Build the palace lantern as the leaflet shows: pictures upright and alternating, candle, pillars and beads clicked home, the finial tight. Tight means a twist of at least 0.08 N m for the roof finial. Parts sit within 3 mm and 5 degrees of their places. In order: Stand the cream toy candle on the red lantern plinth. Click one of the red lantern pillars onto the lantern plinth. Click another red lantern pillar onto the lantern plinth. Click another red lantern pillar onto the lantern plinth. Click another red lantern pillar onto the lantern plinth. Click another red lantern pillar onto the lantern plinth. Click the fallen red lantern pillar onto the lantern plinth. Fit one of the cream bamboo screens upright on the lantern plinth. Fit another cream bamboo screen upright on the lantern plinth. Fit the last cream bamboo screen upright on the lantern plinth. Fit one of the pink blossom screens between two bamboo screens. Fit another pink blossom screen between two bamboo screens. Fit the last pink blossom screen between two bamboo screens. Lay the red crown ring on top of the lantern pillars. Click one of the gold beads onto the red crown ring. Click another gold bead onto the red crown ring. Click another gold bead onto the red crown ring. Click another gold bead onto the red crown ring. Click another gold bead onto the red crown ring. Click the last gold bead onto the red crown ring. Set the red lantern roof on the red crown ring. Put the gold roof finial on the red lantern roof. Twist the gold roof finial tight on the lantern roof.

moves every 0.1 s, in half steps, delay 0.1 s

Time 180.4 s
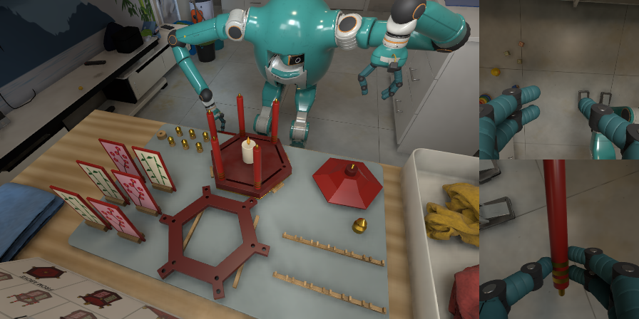C548 R453733525524595481440499420011t500486644i512515646m488515646e409618570 L597610423500600499405500532040t500529645i512472647m488472647e656585455

R500456498e504458510 L498456500e496464500
R500456500e504460508 L500456500e496462500
R500454500e502456508 L500454500e496462500
R500456500e502458508 L500456500e496462500
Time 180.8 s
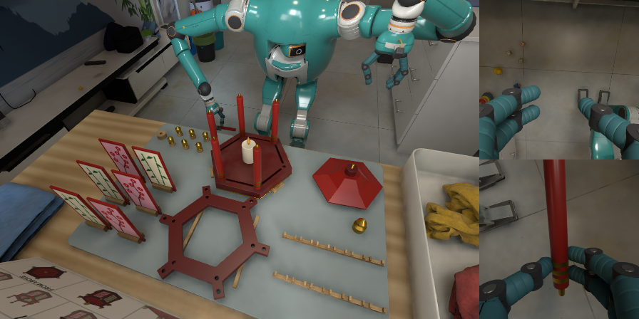C548 R453722525524595481440499420011t500486644i512515646m488515646e410607573 L597599423500600499405500532040t500529645i512472647m488472647e655575454

R500456500e502460510 L500458500e496462500
R500460500e504464510 L500462500e498464502
R502460500e504464508 L500460498e498460502
R500456500e504460510 L500456498e498454504
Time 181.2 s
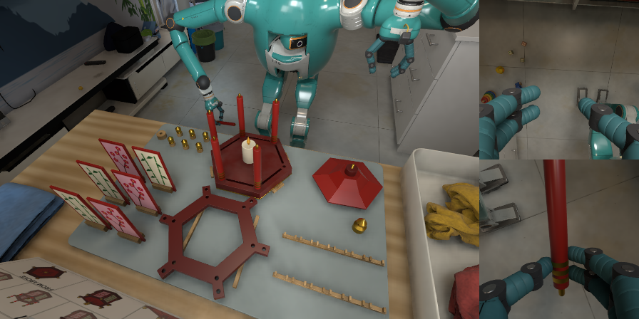C548 R453714525524595481440499420011t500486644i512515646m488515646e411601574 L596591423500600499405500532040t500529645i512472647m488472647e655569455

R500456502e504460512 L500456500e498454504
R500462502e506466512 L500462500e500458504
R502468502e508472512 L500470500502500500500e502458506
R502478504e508482512 L498480500e502470504
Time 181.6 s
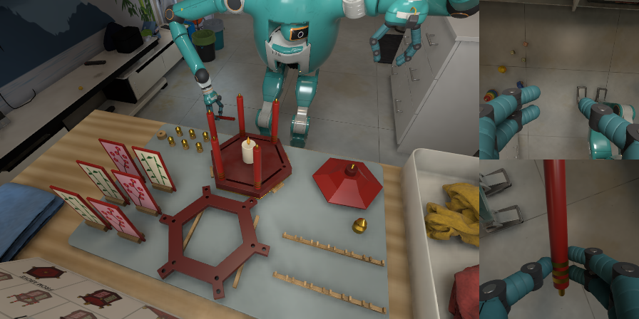C548 R453704525524595481440499420011t500486644i512515646m488515646e412592577 L597582423500600500405500532040t500529645i512472647m488472647e655557456

hold
R500498502
hold
hold
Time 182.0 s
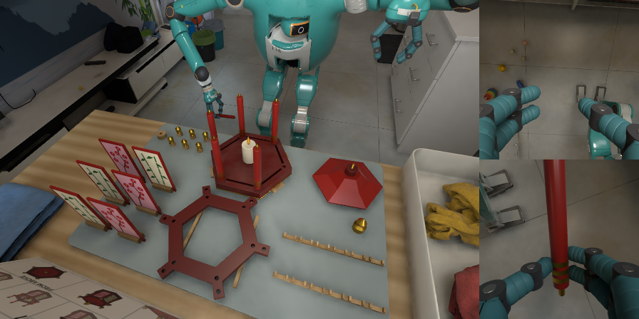C548 R453703526524595481440500420011t500486644i512515646m488515646e413591578 L596581423500600500405500532040t500529645i512472647m488472647e655556456

hold
hold
L500500498
L498502496500502502500
L490504494498502504500e500498500
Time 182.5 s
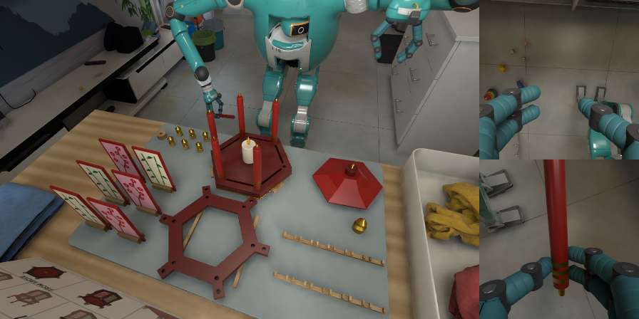C548 R453703526524595481440499420011t500486644i512515646m488515646e413591578 L596581423500600500406500533040t500529645i512472647m488472647e655556456

L484506490494502506500
L476510484492502508500e500492502
L470516480492504510500e500490502
L466516476488506512500e500490502
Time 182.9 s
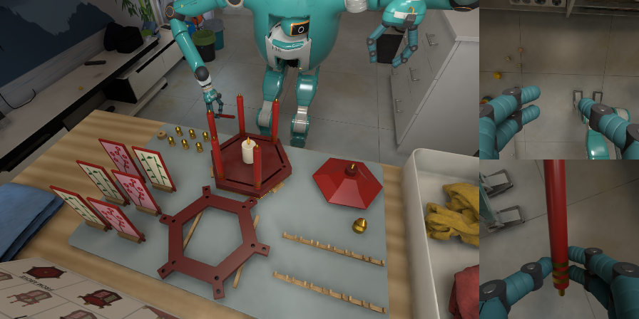C548 R453703526524595481440499420011t500486644i512515646m488515646e413591578 L591584420494600495406496535040t500529645i512472647m488472647e654555456

L462518472486506514500e500492502
L456520468484508516500e500492502
L452522467482508516500e500490502
R500498500t500523489i500479490 L450522465480510518500e502488504
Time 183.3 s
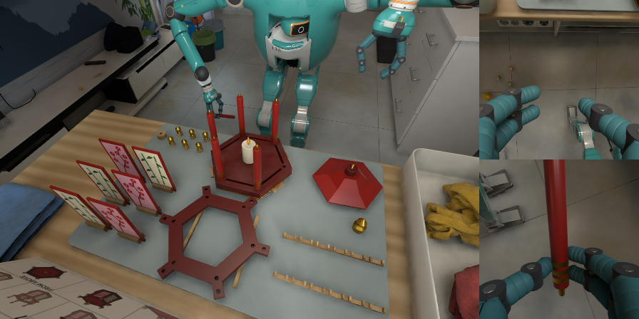C548 R453703526524595481440499420011t500486644i512515646m488515646e413591578 L581588413483597485409491541040t500529645i512472647m488472647e654553456

L450520463478512520500e504488506
L450520463476514522500e502488506
L450520463474514522500e504488508
L450516465474516524500e504488508
